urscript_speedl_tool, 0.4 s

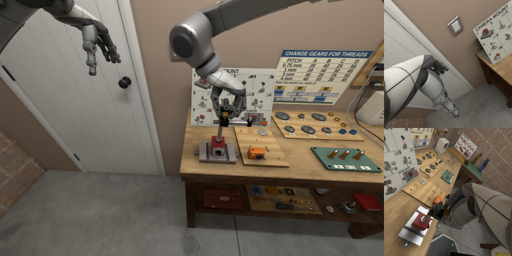R 105 256 381, 0 100 0, 100 0 -6, 19, tips 16 34 134, 25 68 135, 6 71 135, -11 44 70. L -262 131 460, 0 100 0, -5 0 -100, 104, tips 9 10 133, 25 -112 135, 7 -113 135, -11 -113 131. Base. Camera 485, 0 64 77, 100 0 0

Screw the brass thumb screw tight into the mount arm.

speedl(in_tool([0.001, 0.001, -0.001, -0.02, -0.01, -0.40]), a=5) # right
rq_move(227) # right
set_thumb([-0.001, 0.011, -0.002]) # right
set_index([0.000, -0.011, -0.001]) # right
set_middle([0.000, -0.010, 0.000]) # right
set_ring([0.000, 0.000, 0.002]) # right
speedl(in_tool([0.000, -0.001, 0.000, 0.00, 0.00, 0.00]), a=5) # left
rq_move(0) # left
set_thumb([0.000, 0.000, 0.000]) # left
set_index([0.000, 0.000, 0.000]) # left
set_middle([0.000, 0.000, 0.000]) # left
set_ring([0.000, 0.000, 0.000]) # left
set_base([0.000, 0.000, 0.000])
